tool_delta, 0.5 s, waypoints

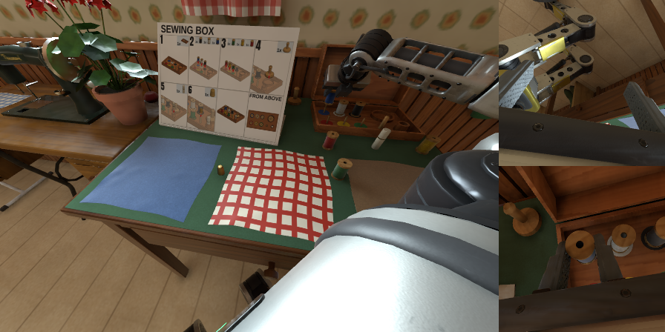R 284 235 574, 12 71 70, 99 0 -16, 29. L -360 211 -149, 35 93 14, -37 0 93, 110. Base. Head -35 46. Camera 1104, 0 72 69, 100 0 0

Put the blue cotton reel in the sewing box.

R505499512500500500496 B500500500
